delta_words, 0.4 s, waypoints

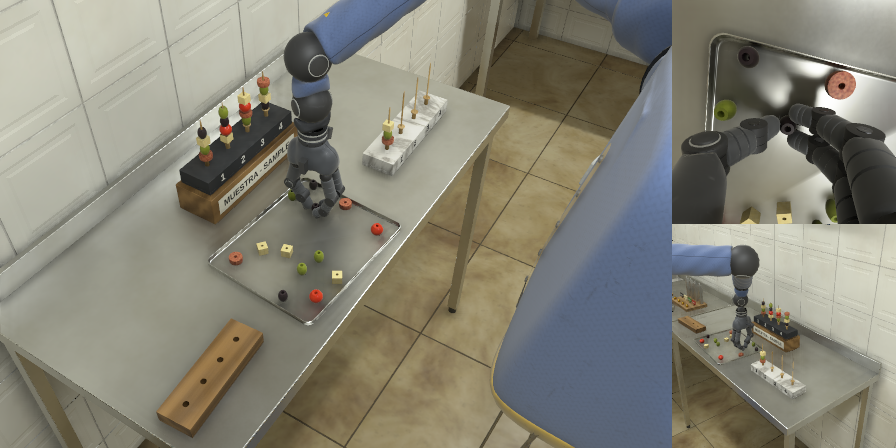R -44 1041 1106, 0 100 0, 90 0 -44, 7, tips 0 -15 177, 15 14 178, -15 15 178. Base. Camera 1070, 0 71 71, 100 0 0

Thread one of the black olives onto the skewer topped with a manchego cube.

R right 0 close 7t500504498i500497499m500496499
